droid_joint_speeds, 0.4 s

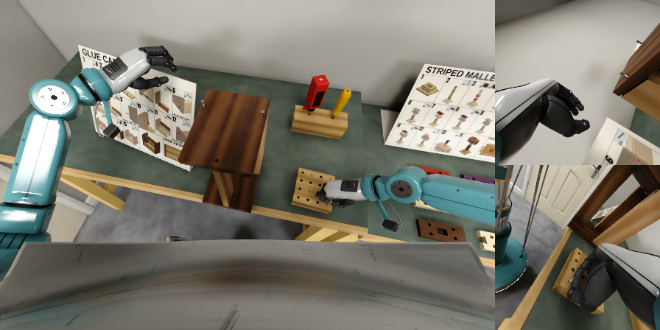R joints 34 65 -80 106 79 -24 -40, 301 -245 850, -1 0 -100, 37 93 -1, 0, tips 18 35 106, 19 52 107, 7 44 67. L joints 16 31 -5 105 87 -42 -62, 532 194 1125, 63 -42 -65, -32 62 -72, 21, tips 15 -29 124, 21 -64 126, 4 -65 125. Torso joints 442. Base. Head 0 62. Camera 95 0 1479, 47 0 -88, 0 -100 0

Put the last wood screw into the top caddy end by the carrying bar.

[0.03, 0.05, 0.03, 0.10, -0.05, -0.05, 0.09, 1.00, 0.000, 0.000, 0.000, 0.000, 0.000, 0.000, 0.000, 0.000, 0.000, 0.00, 0.00, 0.00, 0.00, 0.00, 0.00, 0.00, 0.78, 0.000, 0.000, 0.000, 0.000, 0.000, 0.000, 0.000, 0.000, 0.000, 0.000, 0.000, 0.000, 0.000, 0.00, 0.00]
